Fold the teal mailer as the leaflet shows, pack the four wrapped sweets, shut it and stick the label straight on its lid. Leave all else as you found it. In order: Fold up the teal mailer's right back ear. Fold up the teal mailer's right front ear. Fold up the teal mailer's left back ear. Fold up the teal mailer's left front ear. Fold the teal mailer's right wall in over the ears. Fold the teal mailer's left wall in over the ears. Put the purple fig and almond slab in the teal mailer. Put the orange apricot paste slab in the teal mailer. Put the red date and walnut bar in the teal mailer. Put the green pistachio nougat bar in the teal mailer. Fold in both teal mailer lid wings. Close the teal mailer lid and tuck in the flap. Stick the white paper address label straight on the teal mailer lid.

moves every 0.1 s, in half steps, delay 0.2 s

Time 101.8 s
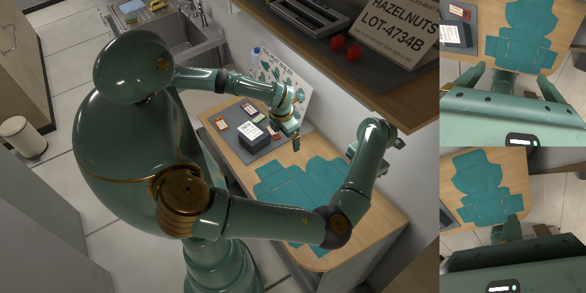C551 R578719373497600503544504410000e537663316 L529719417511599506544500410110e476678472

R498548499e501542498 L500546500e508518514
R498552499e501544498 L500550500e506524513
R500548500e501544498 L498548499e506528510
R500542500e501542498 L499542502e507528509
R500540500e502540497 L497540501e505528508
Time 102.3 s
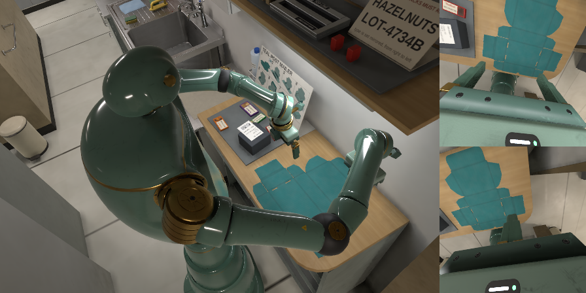C551 R578731373497600503544504410000e537674316 L529731417511599506544500410110e478683475

R498542499e502540497 L498542499e505528508
R498540499e504540498 L498540499e506528506
R498542499e504542498 L500540500e506530506
R500542500e503542499 L500542500e506532506
R499542502e503542499 L500542500e506532506
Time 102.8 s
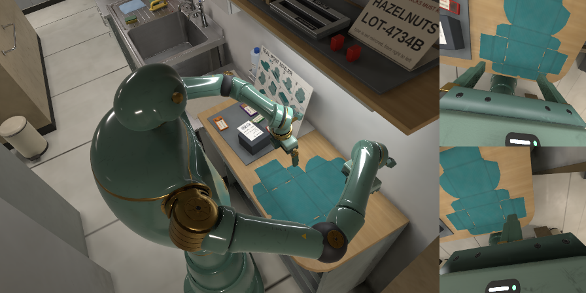C551 R578742373497600503544504410000e538685315 L529742417511599506544500410110e480691477

R499538502e504540498 L498540499e506530506
R498538499e505540496 L498540499e506532506
R498542499e504542498 L500542500e506532506
R500542500e504542498 L500540500e506532506
R500544500e504542498 L498542499e506534506
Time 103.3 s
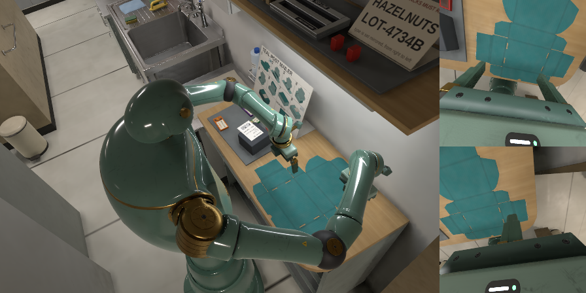C551 R578753373497600503544504410000e539696315 L529753417511599506544500410110e481700478

R500542500e507540497 L498542499e508532507
R498542499e507542497 L500542500e508532507
R498544499e505544496 L499544502e508534507
R500544500e507544497 L500544500e508534507
R500542500e507542497 L498542499e509534505
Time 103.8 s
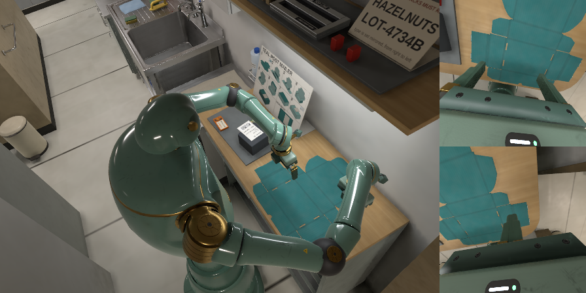C551 R578765373497600503544504410000e540707314 L529765417511599506544500410110e483708480

R500540500e507540497 L498540499e509532505
R500538500e507538497 L500538500e509530505
R497540501e507540497 L500540500e509530505
R497540501e508538495 L500538500e510530506
R498538499e508538495 L498538499e510530506
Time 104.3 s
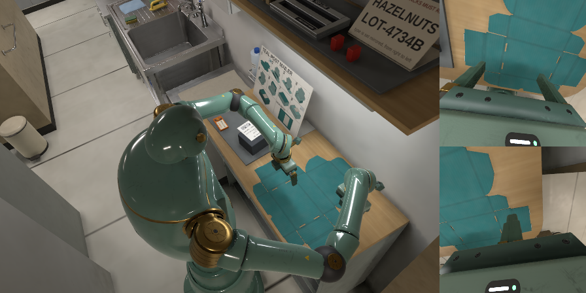C551 R578775373497600503544504410000e541716313 L529775417511599506544500410110e485715481

R498538499e508538495 L498540499e510528506
R500536500e509536496 L500538500e512524507
R500532500e510534494 L500532500e514522508
R500526500e511530493 L497524501e514516508
R500516500e508516495 L498516499e510504506
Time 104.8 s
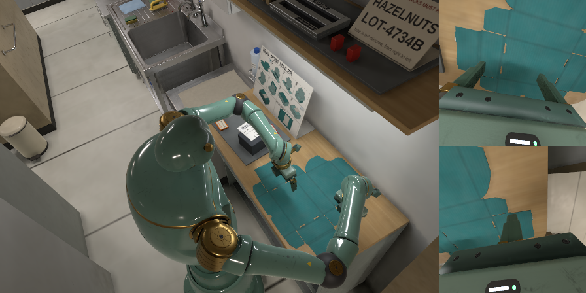C551 R578786373497600503544504410000e544727312 L529786417511599506544500410110e489724483

R498506499 Le508494502
hold
hold
hold
hold
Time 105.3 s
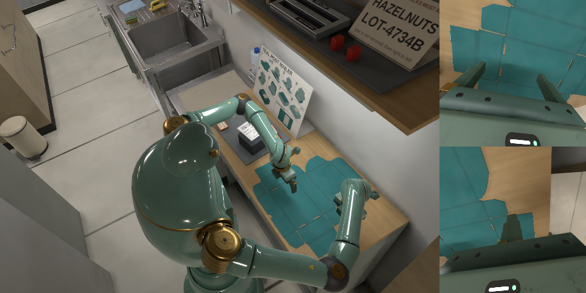C551 R578789373497600503544504410000e545730311 L529789417511599506544500410110e491724483

R498534496 L500528500
R496566495501500498500 L500556500
R497574498 L500568500
R498556499 L499562497
R497540501 L498546499
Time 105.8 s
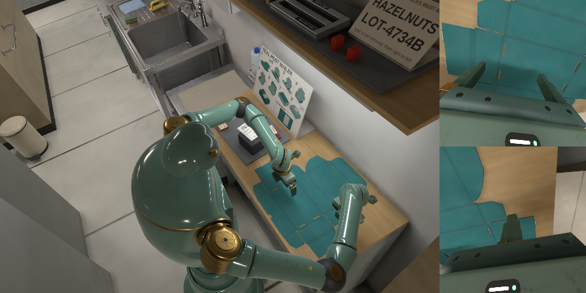C551 R578800373497600503544504410000e543735311 L529798417511599506544500410110e490730482

R498528503 L497530501
R498520503 L497518501
R498514503 L498514499
R494508510 L500514500
R490504517 L500520500
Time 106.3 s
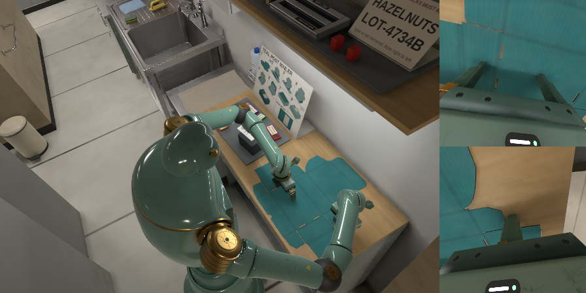C551 R577807373498600503544504410000e542739313 L529806417511599505544500410110e488735481

R491500518503500502500 L500520500499500502500
R495496513507500504500
R497490510524500514500
R497486510542500523500
R495484513555500528500 L498520499
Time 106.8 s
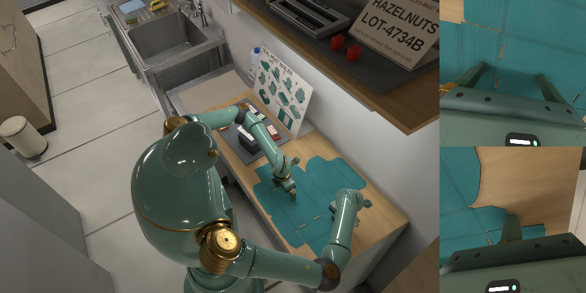C551 R576806375494599510544512411000e542739312 L529806417511599505544500410110e488735481

R492480516560500529500
R489476522555500528500
R486472527545500522500
R478472541520500510500
R471476553496500500500
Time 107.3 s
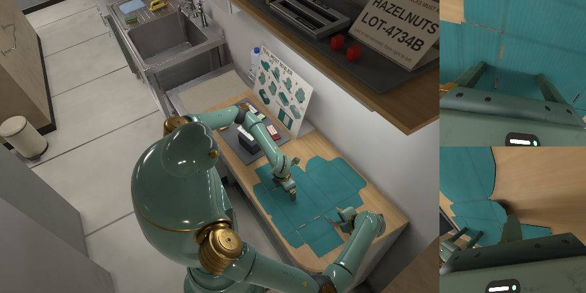C551 R574800379473581553535559427000e537744303 L529806417511599505544500410110e488735481

R463490566479498492500
R466502568472500485500
R469516563468500483500
R472532558470500484500
R481538544477500488500
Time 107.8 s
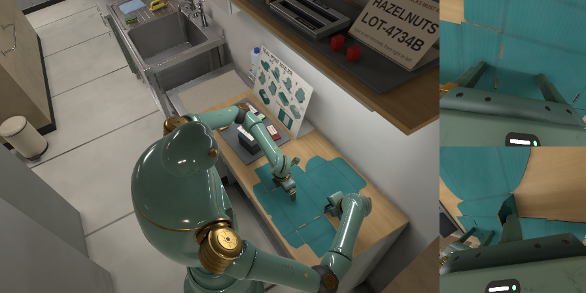C551 R566799394480590538539543419000e541742313 L529806417511599505544500410110e488735481

R490534524486500492500
R497520510493500496500
R499502502
R502464497496500500500
R504426486494500499500
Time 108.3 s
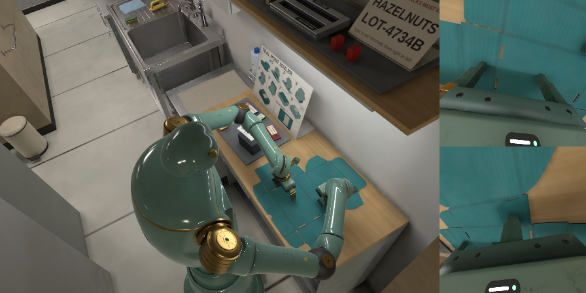C551 R564805400487596526542529414000e541742322 L529806417511599505544500410110e488735481

R497410463491500495500
R483422439488500493500
R470454417487500495500
R460486404486500496500
R454504398488500497500
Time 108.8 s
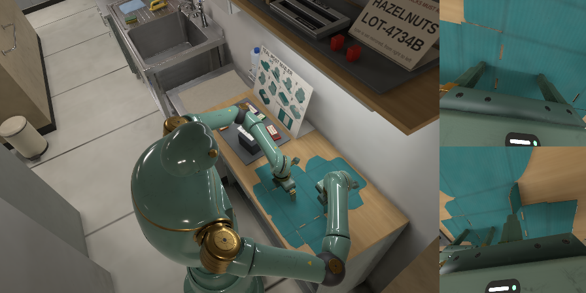C551 R561787388492598518543520412000e545731311 L529806417511599505544500410110e488735481

R450508396488498497500
R444518403488498497500
R437530411488500497500
R431542421490500497500
R432550434490500497500
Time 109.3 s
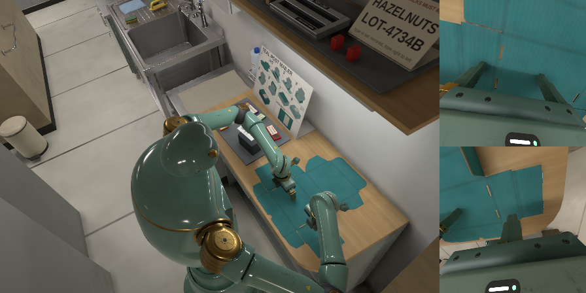C551 R546790362496600508544509410000e538729289 L529806417511599505544500410110e488735481

R454558461
R482558487
R497548498
R500532500
R500522500
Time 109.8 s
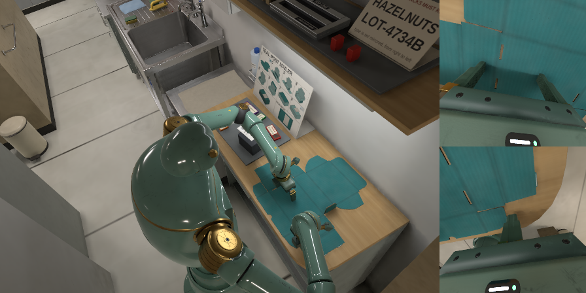C551 R536804353498600504544504410000e533734283 L529806417511599505544500410110e488735481

R500516504
R496510511
R493504519
R495500516502500501500
R498496511507500504500
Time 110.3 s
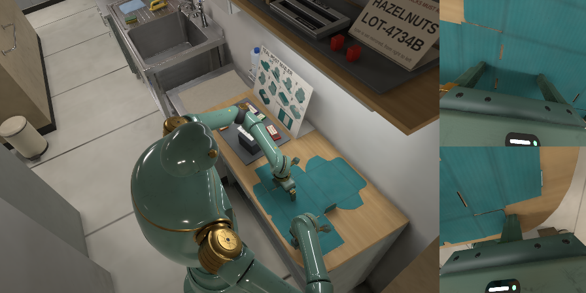C551 R535807354498600503544504410000e533736285 L529806417511599505544500410110e488735481

R498492511525500513500
R497486512544500524500
R496482514555500528500
R495478516560500529500
R493474519556500527500
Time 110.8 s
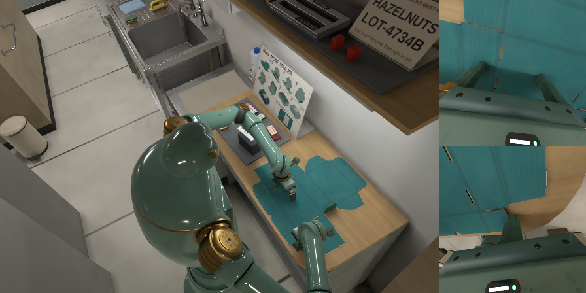C551 R535805356484595528542532415000e526734275 L529806417511599505544500410110e488735481

R489468526545502522500
R481468540520502510500
R473474554497500498500
R464490567480498490500
R466510573470500487500
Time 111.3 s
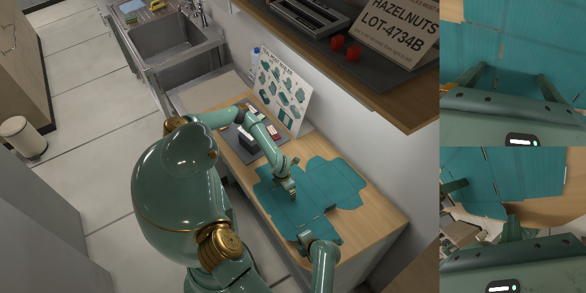C551 R532797361473580553535560428000e521732268 L529806417511599506544500410110e488735481

R474520563468500483500
R478534557471500483500
R482538543478500487500
R489532526484500492500
R497518510
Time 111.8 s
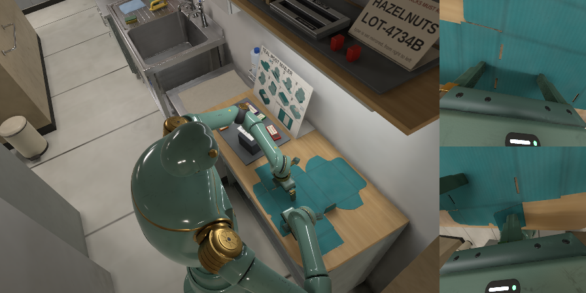C551 R524802377484594531541535416000e533740288 L529806417511599505544500410110e488735481

R501500503498500499500
R501464498498500499500
R507424492495500497500
R529410487490500494500
R548422489487500495528 L499514502499500502485
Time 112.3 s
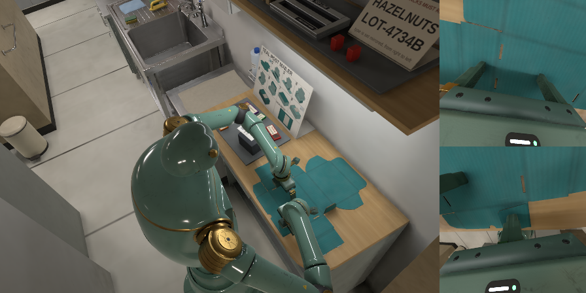C551 R524797378488596525542528414000e538738295 L529806417511599505544500410110e488735481

R554456511482500494500 L498484515498500503500
R548488536477500491536 L499452532497500505460
R540506550477500488500 L500436558495500509500
R535516547482500487528 L498450578494500515461
R530532532494500487500 L506470592495500513500
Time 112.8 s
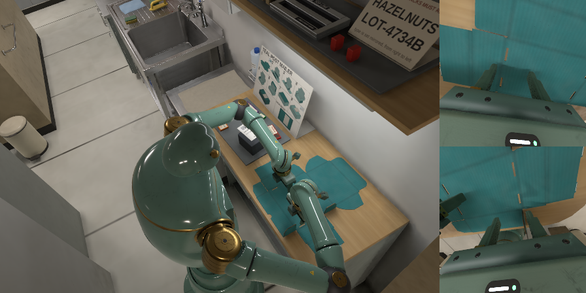C551 R537788383495600508543510410055e546727309 L529798424507600503543500410057e486729487

R526546518502500485527 L520486598495500509473
R522554513506500485500e484546500 L534502607
R520550514508500486500 L537512606
R511532509 L524512568
L509506524
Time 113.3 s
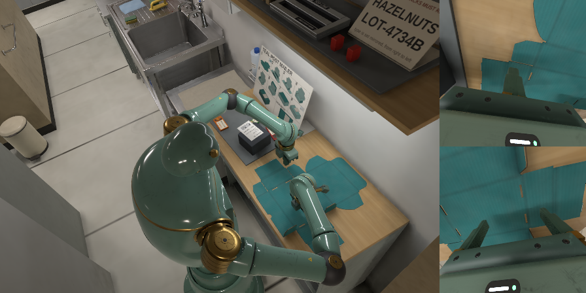C551 R544799389507599508544504410110e544735316 L534795450500600499543499410000e477726496

L502500501502500501500
R499500497501500498500
hold
hold
hold
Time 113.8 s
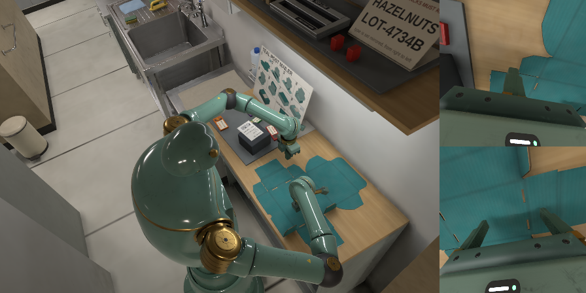C551 R544800389509599509544504410110e543736315 L535796453499600500543500410000e477726497

R498500499
L499498497
R499500497
hold
L498500499
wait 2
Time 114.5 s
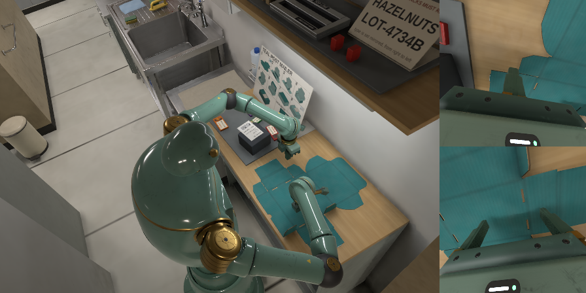C551 R544801389509599509544504410110e543736315 L536796453500600500543500410000e477726496

R500510500 L499526497
R500520500 L500552496
R498524499 L500552496
R499518497 L501532498
R499516497 L501520498
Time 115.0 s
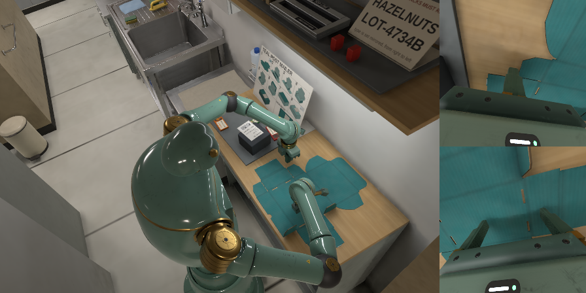C551 R544804389508599509544504410110e543738315 L536804452499600500543500410000e477731495

R500514500 L500514496
R500516500 L504508489
R500520500 L507504481
L509502482497500498500
L506496490493500496500
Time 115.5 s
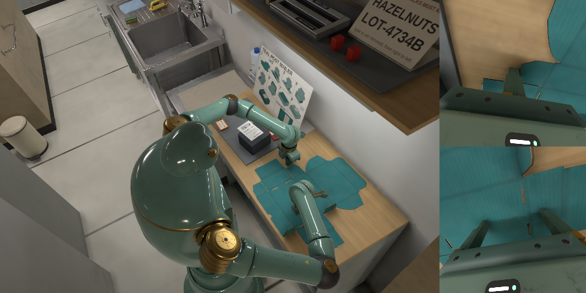C551 R545806389509599509544504410109e542739315 L536807451500600500544500410000e478732493

R500520500 L506492490475500487500
L506486490457502479500
L505482487444502473500
L508478484440500471500
L510474480445500472500
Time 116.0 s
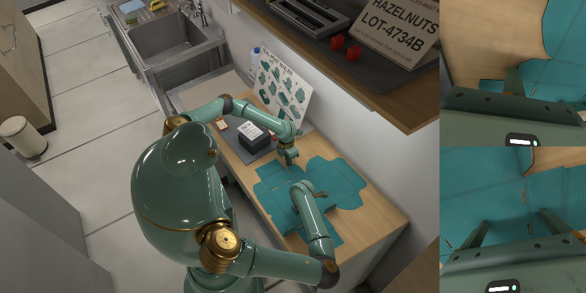C551 R545806388508599509544504410110e542739315 L537804450510598480542478412000e472734497

L514470473455500478500
L519470460478500489500
L527476444503500502500
L533492429521502512500
L536512424529502517500
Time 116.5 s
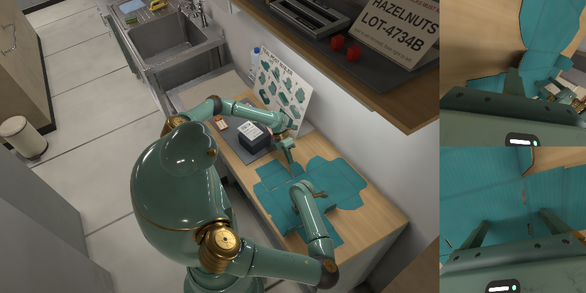C551 R545806388509599509544504410110e542739315 L540793443526583451536444425000e461738502

L535520437533500515500
L528532445530500513500
L522538459523500512500
L514534476516500508500
L505520491
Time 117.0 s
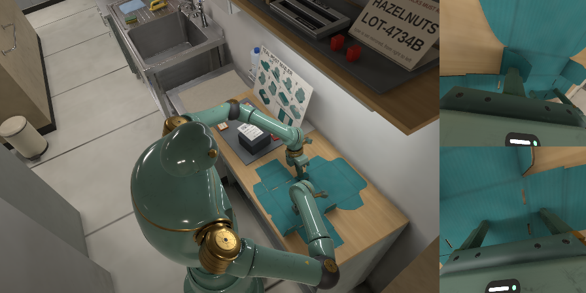C551 R545806388509599509544504410110e542739315 L548802427513595473541470414000e482737487

L501500498502500501500
L498466503503500502500
L489428510507500504500
L467410515510500506500
L440420518512500507500
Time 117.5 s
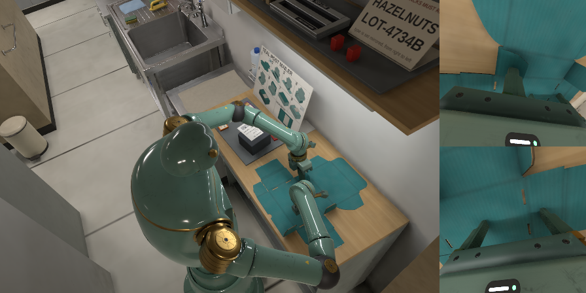C551 R545806388508599509544504410110e542739315 L548796427511597480542477412000e485732486

L418454521512500507500
L401488522511500509500
L389504522511500509500
L383508523511500509500
L387516514509500508500
